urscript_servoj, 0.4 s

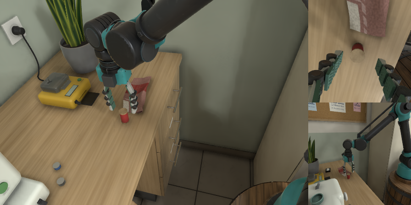R joints 24 22 131 0 90 65, 724 -270 837, 0 0 -100, -100 -2 0, 62. Camera 446 193 1343, 25 -68 -69, -96 -28 -7
servoj([0.4192, 0.3803, 2.2898, -0.0032, 1.5723, 1.1288])
rq_move(118)

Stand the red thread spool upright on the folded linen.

servoj([0.4167, 0.4424, 2.3714, -0.0041, 1.5660, 1.1311])
rq_move(136)
